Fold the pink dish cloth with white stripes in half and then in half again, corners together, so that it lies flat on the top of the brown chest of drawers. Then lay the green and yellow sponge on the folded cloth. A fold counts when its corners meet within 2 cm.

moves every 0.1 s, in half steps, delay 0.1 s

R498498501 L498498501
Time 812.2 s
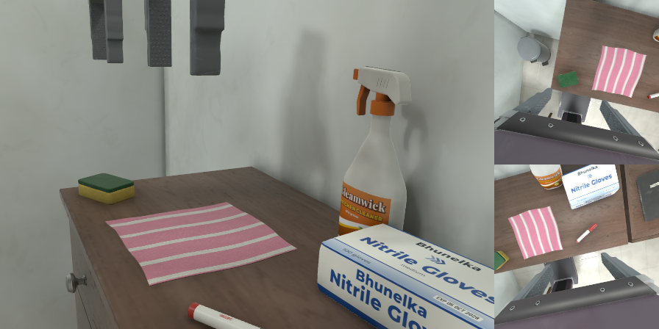C515 R485508359500600500548500412110e424423349 L441511448500600500548500412110e381425434

R498502501 L497504499
R496514501e500516500 L497516499e500516500
R496530500e500534500 L496530501e500534500
R497544499e500544500 L496544501e500544500
R498550501e503544501 L498550501e503544501
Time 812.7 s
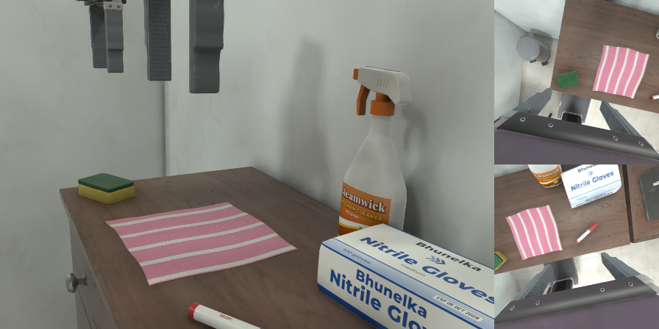C515 R485514359500600500548500412110e424429349 L441517448500600500548500412110e381431434

R498546501e503542501 L497546499e503542501
R498542501e500542500 L497542499e500542500
R496538500e500542500 L498538501e500542500
R496536500e500542500 L498538501e500542500
R498536501e500542500 L496538501e500542500
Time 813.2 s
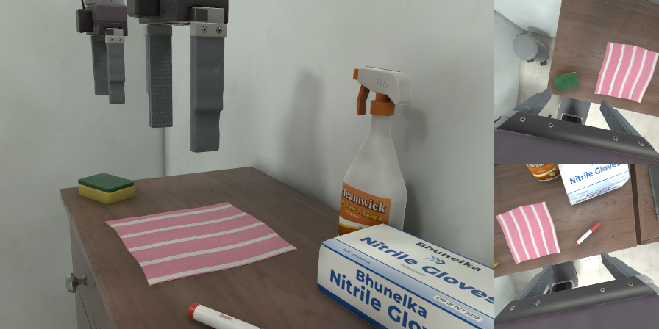C515 R485527359500600500548500412110e424440349 L441530448500600500548500412110e381442434

R498538501e500542500 L496538500e500542500
R498532501e498540501 L498530501e498540501
R497518499e497530499 L498518501e498530501
hold
hold
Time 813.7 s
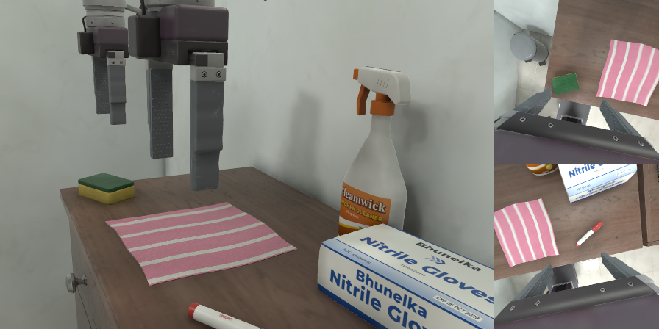C515 R485533359500600500548500412110e424448349 L441536448500600500548500412110e381450434

R496498501 L497498499
hold
hold
R503504514500488500492 L511504494499512498492
R506510528500474500482 L523508487499524496482
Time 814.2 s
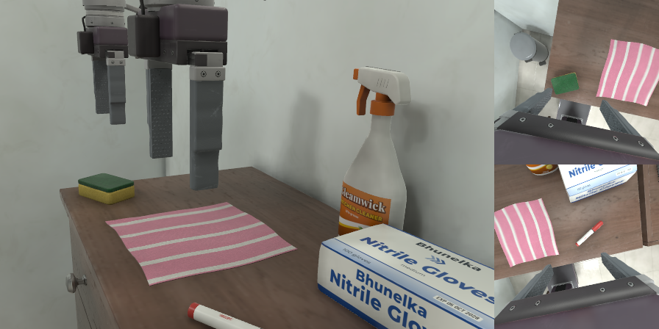C515 R485533360500600500551500414110e425448349 L441536447500600500545500411102e381450434

R509514535500466500500 L532512483499532496500
R510514539500464500490 L532516483499536496490
R510514537501464497500 L532516483500536496500
R507516536501462497490 L532514482500536496490
R506518534500462500500 L530514482499536496500
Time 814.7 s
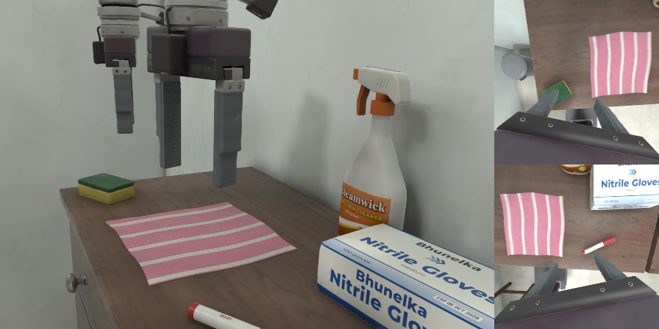C515 R488537369500600500576500435072e428452354 L451540443503600499515498401072e388455433

R508518533500462500490 L528516485499536496490
R510520532502464499500 L527518486498536494500
R509520531502464499490 L527518486498536494490
R506520528500464500500 L525518486498536494500
R506520528499462498490 L523520487500536496490
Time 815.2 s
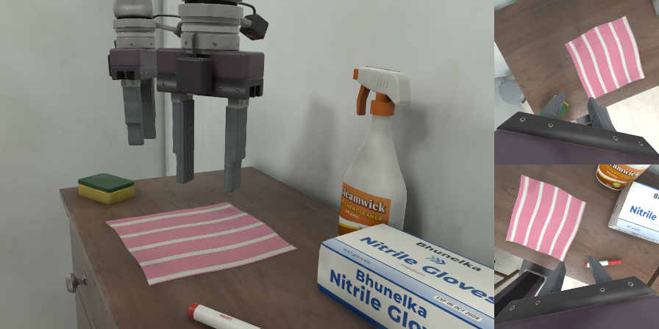C515 R491543378499600500594501465052e433457359 L458545439505600496481497402052e393461433

R505522526501462497500 L521520488500534496500
R505524526502462499490 L521520488498534494490
R505524524500464500500 L519522488498536494500
R504524522500464500500 L520522490499536496500
R503526520502464499500 L518524491499536496500
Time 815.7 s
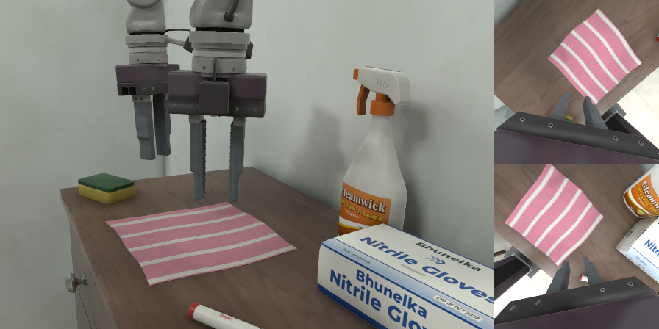C515 R493550384499600500600501499032e436463362 L464551436506600493450497413032e398468432

R505526519501462497500 L515524490499536496500
R503528518499462498500 L514524491500536494500
R502528516500464500497 L512524493500536494497
R502528516500464500497 L511526494499534496500
R503528514501464497500 L511526494499534496500
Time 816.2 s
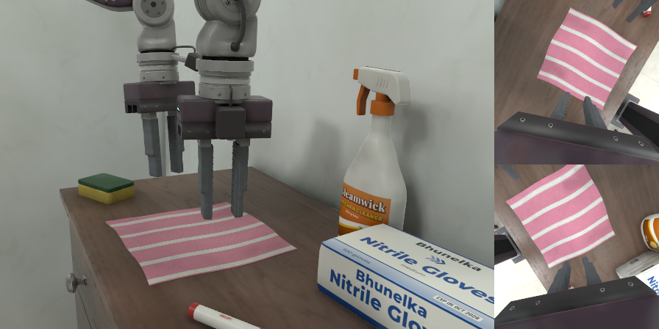C515 R494558389499600500594501533029e439468366 L469558433507599490424498435031e402475432

R502526512501468497500 L509524495499530496500
R499522509500474500500 L505518496499526496500
R498512505500484500500 L501510497
R498502501 L500502500499504498500
hold
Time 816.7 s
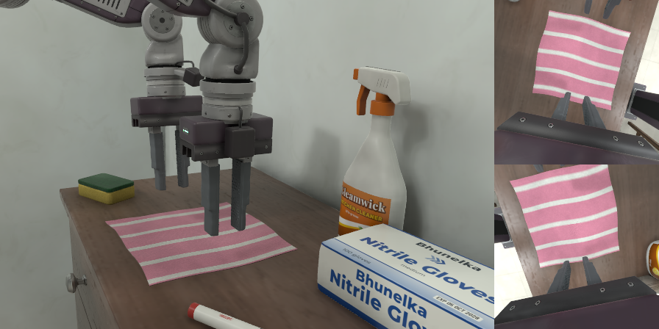C515 R495563391500600500586500551029e440471367 L471562432507599488414500450029e404479433

hold
hold
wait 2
R496496500 L494498500
hold
hold
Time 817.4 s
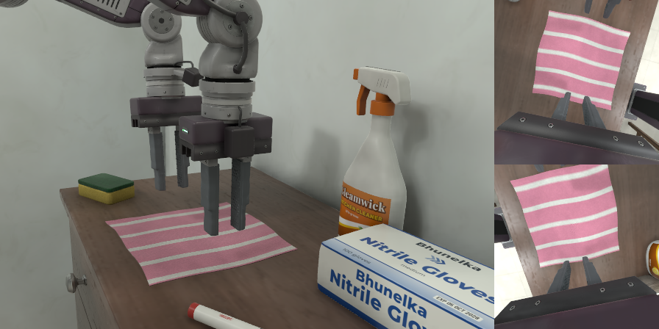C515 R495562391500600500586500550029e440470367 L470562432507599488414500449029e404479433

R496498501
hold
hold
R503516501 L500516506
R505534502 L502534512
R508546503 L503546514
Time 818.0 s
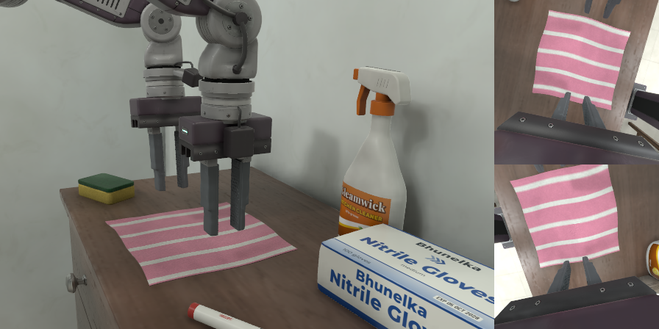C515 R495565391500600500586500550029e441473367 L470565433507599488414500449029e405481434

R506548504 L502548510
R503538501 L498538507
R500526500 L497526503
R497512499 L496512501
hold
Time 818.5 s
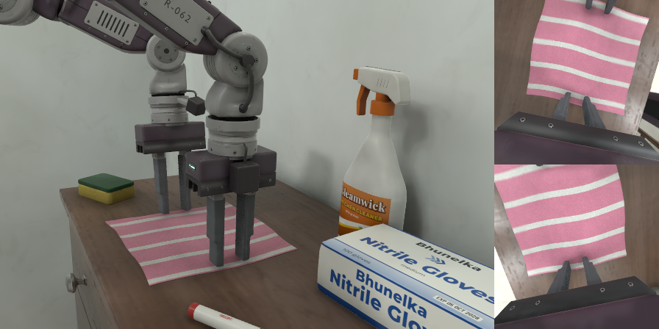C515 R497575391500600500586500550029e444478368 L471575435507599487414500449029e407486435

hold
hold
R498504501 L498504501
R498506501 L498508501
hold
hold
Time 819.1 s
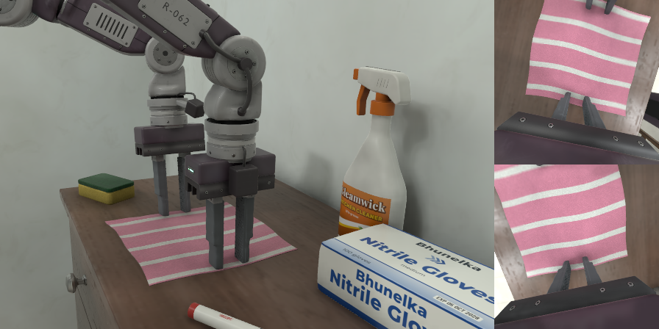C515 R497575391500600500586500550029e444479369 L471575435507599488414500449029e407487435

R498506501500500500493 L500508500500500500493
R501506502500500500490 L501506502500500500490
R501504502500500500490 L501506502500502500490
R501504504500500500490 L501506502500500500490
R503504503 L501506502500500500500
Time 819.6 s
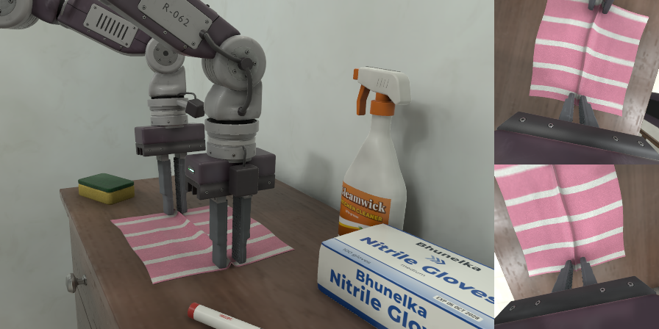C515 R497575391500600500586500550009e444479369 L471575435507599488413500450009e407487435

R503504503500500500495 L501504502500500500495
R503502501 L503504503500500500495
R501502502
hold
hold
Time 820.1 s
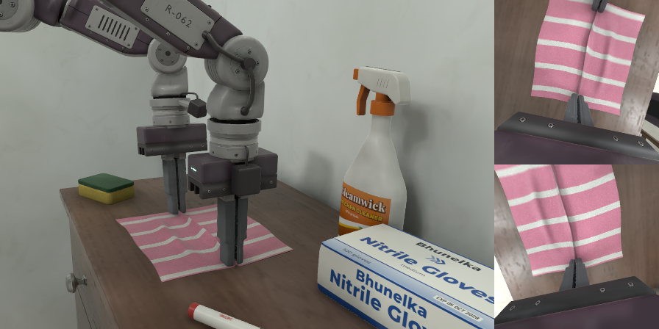C515 R498575392500600500586500550002e445480369 L472575436507599488414500450002e407489435

R499482503 L499484503
R500462506502498499500 L495464504500498500500
R506446517507486495500 L484446504500486500500
R508440527510474492500 L471440502500474500500
R509438535514468491500 L463438503500468500500
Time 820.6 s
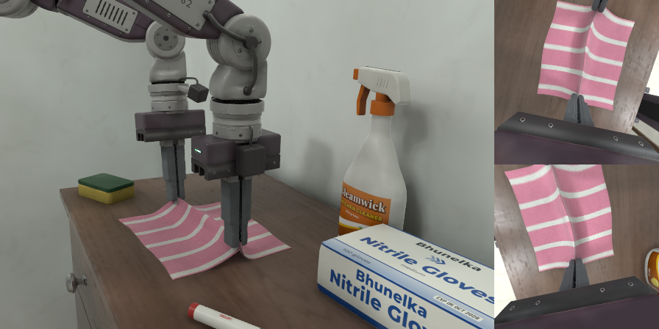C515 R499566395503600504581496558002e442475368 L470566437508599489419500441002e404478435

R508440544514468491500 L462440508500468500500
R507444553514468491500 L464444512500468500500
R506448560514466491500 L465448515501466502500
R501452566513466489500 L462452519499466503500
R498458569515468488500 L463458521498466501500
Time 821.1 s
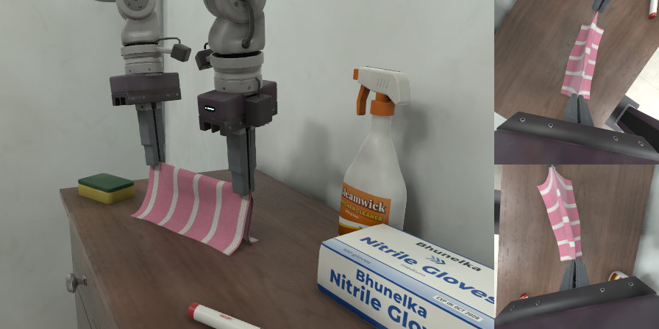C515 R501552410508598517559481579002e439471370 L461551440512599492441500420002e393462435

R494466573515468490500 L462466523500466500500
R492474576515468490500 L464474524501468502500
R492484576514468491500 L467482525501468502500
R492490574514470491500 L471490524501470502500
R491498561512476491500 L475498518501476502500
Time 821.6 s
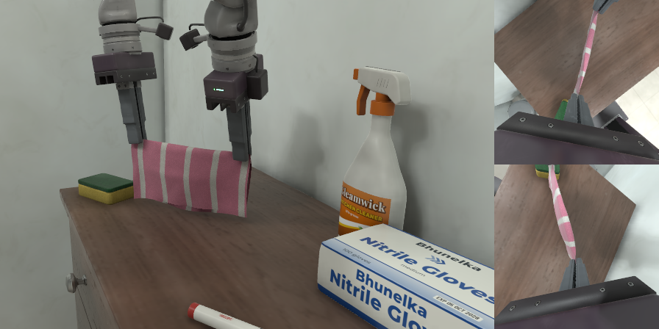C515 R500546429509594532532467589002e439475375 L452545446514599495467500406002e385453435

R490502542509482495500 L481504512500482500500
R489506506503490497500 L484508491506490498500
R488512475500496500500 L486512469512496498500
R486520452496500501500 L486520452516500498500
R485530444494500500500 L485530444518500495500
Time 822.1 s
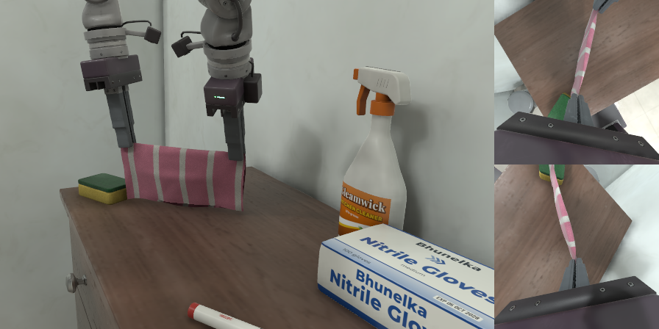C515 R497549430508594534523465591002e438472374 L448549442515599504476507403002e382450431

R485538444494500500500 L485538444519500495500
R484542446494500502500 L485542448519500495500
R485544450493500503500 L485546450519500495500
R486548452492500501500 L485546450519500495500
R486548452494500500500 L485546450518500495500
